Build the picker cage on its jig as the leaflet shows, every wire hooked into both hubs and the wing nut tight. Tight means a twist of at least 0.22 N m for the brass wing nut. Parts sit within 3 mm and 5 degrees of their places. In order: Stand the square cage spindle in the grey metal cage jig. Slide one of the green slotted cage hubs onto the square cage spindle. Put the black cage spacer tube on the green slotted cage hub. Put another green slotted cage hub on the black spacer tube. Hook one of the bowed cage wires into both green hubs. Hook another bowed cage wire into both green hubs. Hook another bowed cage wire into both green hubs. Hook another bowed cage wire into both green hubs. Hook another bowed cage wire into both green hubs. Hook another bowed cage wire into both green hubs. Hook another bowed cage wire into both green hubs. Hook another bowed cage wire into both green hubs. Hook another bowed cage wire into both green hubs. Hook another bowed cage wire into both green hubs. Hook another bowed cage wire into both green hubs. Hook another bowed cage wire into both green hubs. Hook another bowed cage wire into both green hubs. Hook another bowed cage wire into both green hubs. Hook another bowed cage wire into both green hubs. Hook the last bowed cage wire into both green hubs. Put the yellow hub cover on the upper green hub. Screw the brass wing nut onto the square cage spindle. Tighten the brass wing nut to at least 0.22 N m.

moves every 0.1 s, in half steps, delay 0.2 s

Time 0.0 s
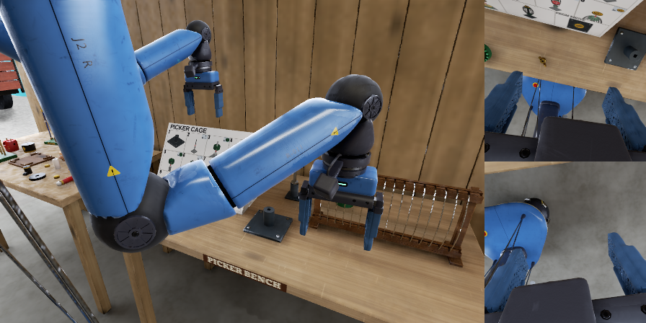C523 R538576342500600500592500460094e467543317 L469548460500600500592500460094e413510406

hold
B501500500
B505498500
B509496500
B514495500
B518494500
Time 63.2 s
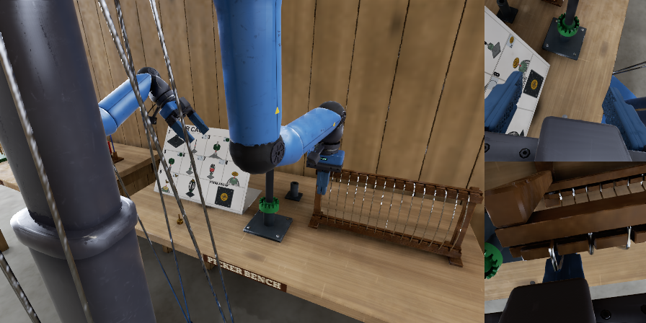C523 R557600423500600500589500455002e506540362 L464563451564574479469500405094e400539391

R486488475
R478490463
R465488458
R448478458
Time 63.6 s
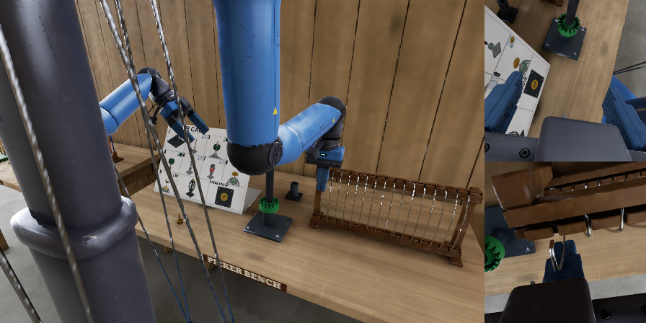C523 R556596421500600500589500455001e504540360 L464563451564574479469500405094e400539391

R434470461
R426464460
R422460458
R419460459
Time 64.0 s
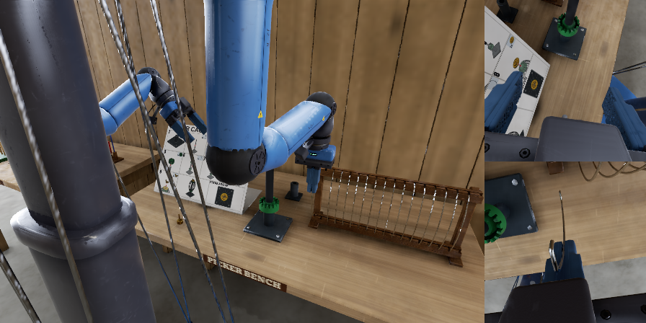C523 R545592411500600500589500455001e495539349 L464563451564574479469500405094e400539391

R417464465499498502500
R411476480
R406490497
R413498517
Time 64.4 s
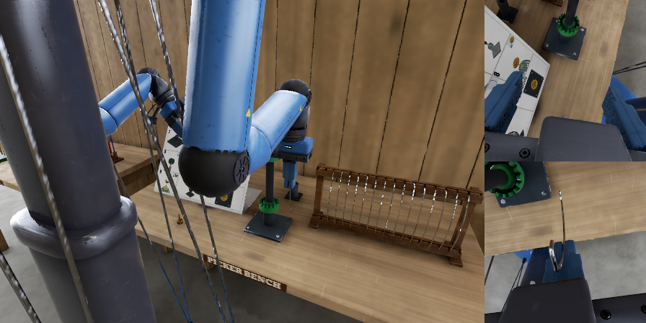C523 R527583403500600500590500456001e489535333 L464563451564574479469500405094e400539391

R432502535
R467502545
R500502549
R514504546
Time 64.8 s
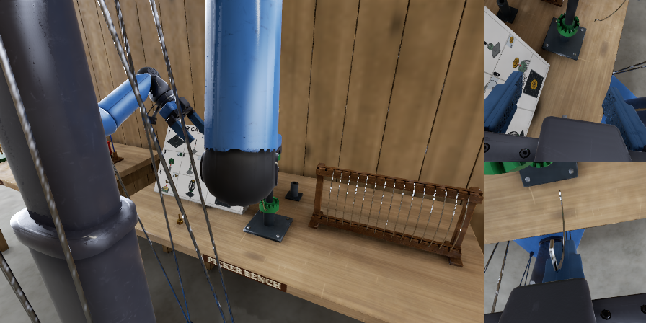C523 R509581405501600500590499456001e500534327 L464563451564574479469500405094e400539391

R517502539
R514502529
R509502521
R504500510 L500500500
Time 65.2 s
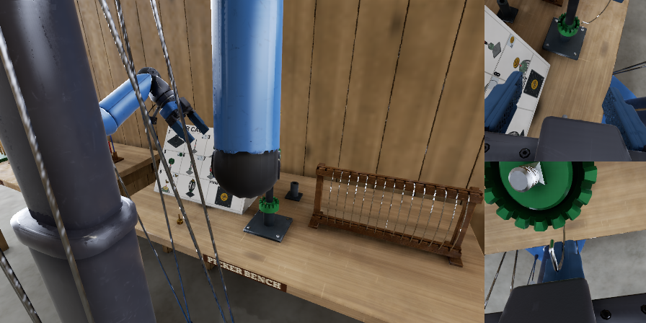C523 R510582415500600500590500456001e501537337 L464563451564574479469500405094e400539391

hold
R500500500
hold
hold
R498500499
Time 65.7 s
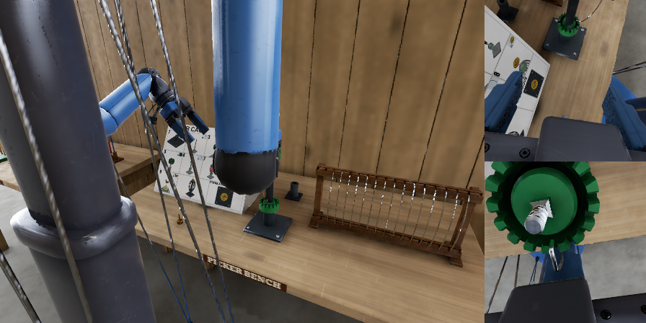C523 R512582418500600500590500456001e501538340 L464563451564574479469500405094e400539391

R496502499
hold
R499504497
R498506499
R498508499
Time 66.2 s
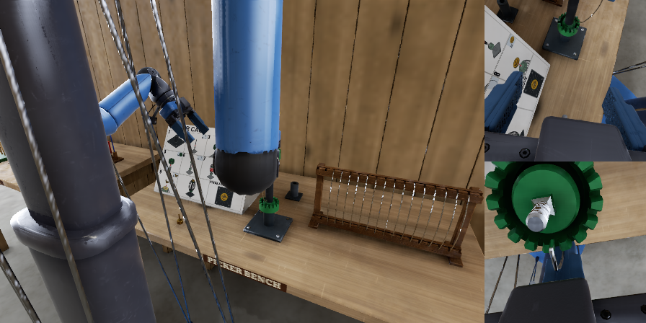C523 R511583418500600500590500456001e501538340 L464563451564574479469500405094e400539391

R498508499
R500508500
R500508500
R500508500
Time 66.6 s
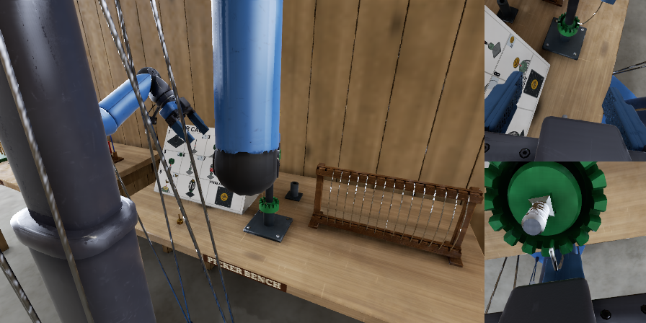C523 R511584417500600500590500456001e501538339 L464563451564574479469500405094e400539391

R500508500
R500508500
R500508500
R498508499
